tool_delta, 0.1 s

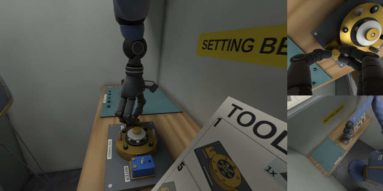R -27 273 436, 0 100 0, -45 0 -89, 16, tips 0 -20 158, 15 17 160, -15 19 161. Camera 328, 2 37 93, 100 -5 0

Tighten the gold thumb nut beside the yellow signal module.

R500500500500500548485t500516491i500486493m500484492
